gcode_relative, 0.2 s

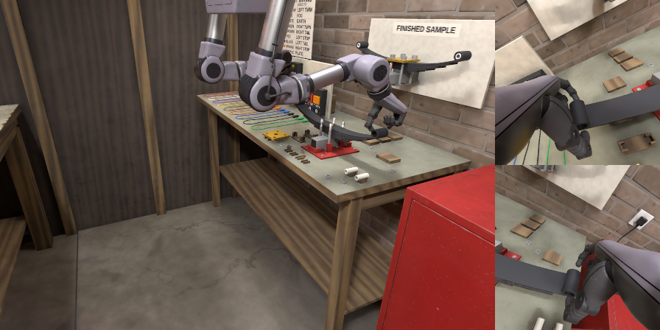R 358 -240 1017, 0 16 -99, 99 -14 -2, 38, tips 15 10 115, 24 82 116, 5 44 74, -11 40 66, -27 38 59. L 356 237 995, 0 -19 -98, -99 -14 3, 38, tips 15 -10 115, 24 -82 117, 5 -43 74, -11 -40 66, -27 -38 59. Base. Camera -439 -984 1353, 37 83 -41, 91 -41 -1

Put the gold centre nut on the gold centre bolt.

T1 G91 G1 X-0.5 Y0.0 Z4.2 A0.0 B0.0 C0.0 S37.6
T2 G91 G1 X0.0 Y0.0 Z0.0 A0.0 B0.0 C0.0 S37.6
